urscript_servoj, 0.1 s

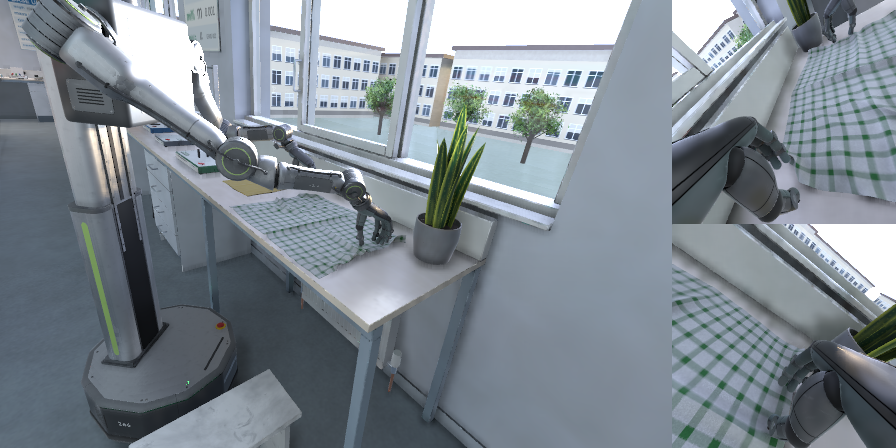R joints 52 -4 35 22 -50 -31, 811 1 886, 1 1 -100, 77 64 1, 44, tips 18 25 148, 25 86 149, 5 87 149, -15 88 145, -33 90 130. L joints -6 43 112 41 -63 4, 494 471 917, 0 0 -100, -99 16 0, 39, tips 18 -28 148, 25 -85 149, 5 -84 149, -15 -85 145, -33 -88 130. Torso joints 898. Camera 738 -1000 1380, -4 91 -41, 99 8 9
servoj([0.9114, -0.0754, 0.6106, 0.3855, -0.8734, -0.5438]) # right
rq_move(157) # right
set_thumb([0.018, 0.025, 0.148]) # right
set_index([0.025, 0.086, 0.149]) # right
set_middle([0.005, 0.087, 0.149]) # right
set_ring([-0.015, 0.088, 0.145]) # right
set_little([-0.033, 0.090, 0.130]) # right
servoj([-0.1068, 0.7468, 1.9551, 0.7111, -1.1028, 0.0783]) # left
rq_move(169) # left
set_thumb([0.018, -0.028, 0.148]) # left
set_index([0.025, -0.085, 0.149]) # left
set_middle([0.005, -0.084, 0.149]) # left
set_ring([-0.015, -0.085, 0.145]) # left
set_little([-0.033, -0.088, 0.130]) # left
set_torso([0.898])

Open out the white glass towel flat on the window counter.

servoj([0.8748, -0.0740, 0.6786, 0.3722, -0.9104, -0.5378]) # right
set_index([0.025, 0.087, 0.149]) # right
servoj([-0.0477, 0.6017, 1.9581, 0.5370, -1.1980, 0.1420]) # left
rq_move(167) # left
set_thumb([0.018, -0.027, 0.148]) # left
set_index([0.025, -0.084, 0.149]) # left
set_middle([0.005, -0.085, 0.149]) # left
set_ring([-0.015, -0.086, 0.145]) # left
